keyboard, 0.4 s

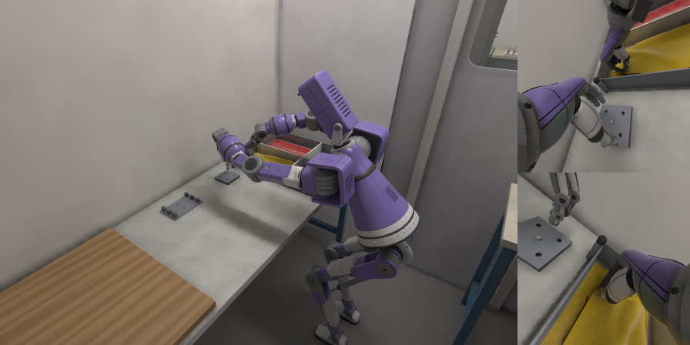R -79 920 1628, 10 99 -7, -83 12 55, 0, tips 16 41 123, 16 55 124, 7 45 63, -10 43 56. L -182 856 1490, 0 99 -10, -1 -10 -99, 70, tips 15 -4 125, 21 -89 125, 4 -89 125, -13 -90 122. Base. Camera 1760, -1 52 85, 100 2 0

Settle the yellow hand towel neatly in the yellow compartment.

R> a6 f2 w3 z8 thumb 0 -17 3 index -2 14 3 middle 0 -1 8 ring 0 -2 7
